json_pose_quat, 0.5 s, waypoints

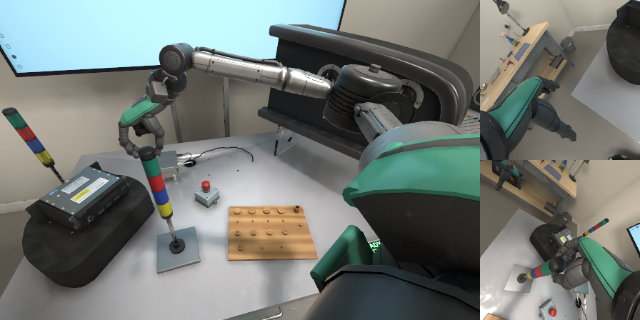R 512 -170 1191, -1 -1 -100, 64 77 -1, 30, tips 15 27 123, 23 73 125, 6 72 125, -10 40 59, -21 39 54. L 449 280 1018, -1 0 -100, -82 -57 1, 96, tips 15 12 123, 21 -106 124, 4 -106 125, -13 -107 122, -28 -104 102. Base. Head -42 38. Camera 68 -57 1485, 58 -53 -62, -67 -74 1
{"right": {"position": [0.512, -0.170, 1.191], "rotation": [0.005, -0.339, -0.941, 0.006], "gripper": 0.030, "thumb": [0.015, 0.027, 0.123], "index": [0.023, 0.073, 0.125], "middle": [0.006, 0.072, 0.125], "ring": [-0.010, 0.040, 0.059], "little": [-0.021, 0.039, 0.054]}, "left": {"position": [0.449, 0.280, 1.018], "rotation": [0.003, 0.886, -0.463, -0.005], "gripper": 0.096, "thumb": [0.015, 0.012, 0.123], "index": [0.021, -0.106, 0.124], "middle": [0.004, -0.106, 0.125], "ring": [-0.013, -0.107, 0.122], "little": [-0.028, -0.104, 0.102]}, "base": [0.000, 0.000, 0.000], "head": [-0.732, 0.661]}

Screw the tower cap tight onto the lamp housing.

{"right": {"position": [0.510, -0.168, 1.190], "rotation": [0.003, -0.767, -0.642, 0.002], "gripper": 0.015, "thumb": [0.016, 0.038, 0.121], "index": [0.023, 0.068, 0.124], "middle": [0.006, 0.066, 0.123], "ring": [-0.011, 0.042, 0.057], "little": [-0.021, 0.041, 0.052]}, "left": {"rotation": [0.002, 0.887, -0.463, -0.006]}}
